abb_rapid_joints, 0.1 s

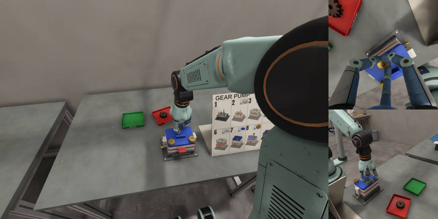R joints -3 8 109 0 53 167, 412 19 122, -1 0 -100, -96 -28 1, 17, tips 0 -16 146, 13 -5 143, -8 18 144. Torso joints 187. Base. Camera 57 188 619, 69 -19 -70, -27 -96 0
MoveAbsJ [-2.7,7.8,109.2,-0.5,52.8,166.6], vmax, fine, tool0;
g_MoveTo 17.4;
Set_thumb [0.0,-15.9,145.8];
Set_index [13.4,-4.7,142.6];
Set_middle [-7.8,18.4,144.5];
Set_torso [187.1];
Set_base [0.0,0.0,0.0];

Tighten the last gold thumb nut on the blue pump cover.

MoveAbsJ [-3.0,7.4,109.5,-0.6,52.9,166.8], vmax, fine, tool0;
g_MoveTo 11.4;
Set_thumb [0.0,-16.9,145.8];
Set_index [14.3,-4.7,142.6];
Set_middle [-8.8,18.4,144.5];
Set_base [0.0,0.1,0.0];
